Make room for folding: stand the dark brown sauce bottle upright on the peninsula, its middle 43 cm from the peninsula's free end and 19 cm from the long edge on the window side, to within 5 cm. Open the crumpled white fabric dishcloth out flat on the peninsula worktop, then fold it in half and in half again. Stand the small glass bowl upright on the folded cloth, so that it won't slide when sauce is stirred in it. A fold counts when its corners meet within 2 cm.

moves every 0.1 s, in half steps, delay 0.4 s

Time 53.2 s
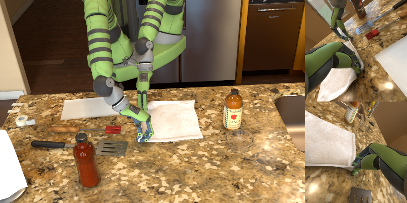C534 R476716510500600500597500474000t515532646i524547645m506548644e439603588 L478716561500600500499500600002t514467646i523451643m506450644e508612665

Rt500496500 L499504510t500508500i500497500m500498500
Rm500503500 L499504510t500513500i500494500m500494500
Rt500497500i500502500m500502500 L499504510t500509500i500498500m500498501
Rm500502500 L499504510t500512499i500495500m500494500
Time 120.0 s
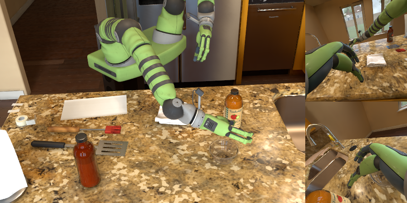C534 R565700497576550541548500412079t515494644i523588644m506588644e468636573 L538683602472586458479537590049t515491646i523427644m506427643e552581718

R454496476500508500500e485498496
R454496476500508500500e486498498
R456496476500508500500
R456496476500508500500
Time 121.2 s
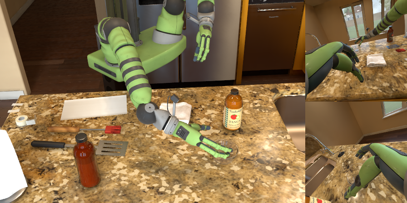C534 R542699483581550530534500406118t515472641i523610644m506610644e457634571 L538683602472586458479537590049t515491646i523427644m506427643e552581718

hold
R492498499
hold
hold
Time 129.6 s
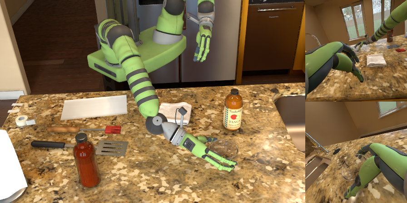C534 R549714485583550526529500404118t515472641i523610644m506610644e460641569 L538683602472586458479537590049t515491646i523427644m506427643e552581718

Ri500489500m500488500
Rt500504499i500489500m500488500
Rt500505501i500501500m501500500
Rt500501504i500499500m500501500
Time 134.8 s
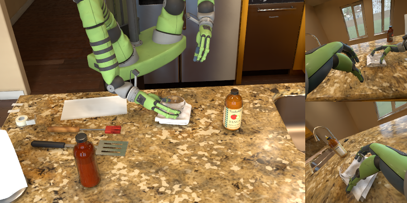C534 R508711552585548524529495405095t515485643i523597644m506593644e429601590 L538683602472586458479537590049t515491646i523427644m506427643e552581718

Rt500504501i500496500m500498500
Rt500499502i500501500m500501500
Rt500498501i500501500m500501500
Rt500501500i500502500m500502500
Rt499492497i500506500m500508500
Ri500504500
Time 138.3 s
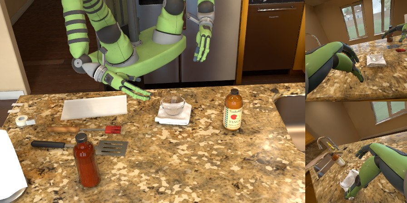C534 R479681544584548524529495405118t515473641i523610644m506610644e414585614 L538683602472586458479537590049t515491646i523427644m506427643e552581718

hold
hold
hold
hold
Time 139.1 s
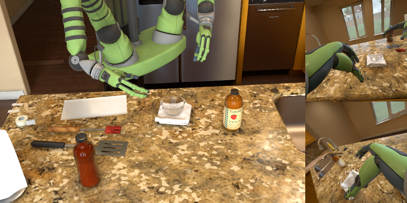C534 R478678544585548524529495405118t515473641i523610644m506610644e413585616 L538683602472586458479537590049t515491646i523427644m506427643e552581718

hold
hold
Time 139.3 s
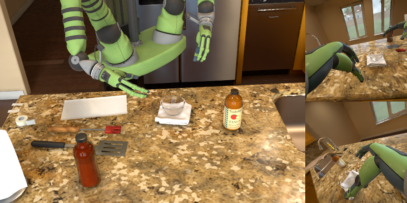C534 R478679544585548524529495405118t515473641i523610644m506610644e413585616 L538683602472586458479537590049t515491646i523427644m506427643e552581718

hold
hold
hold
hold
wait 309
done
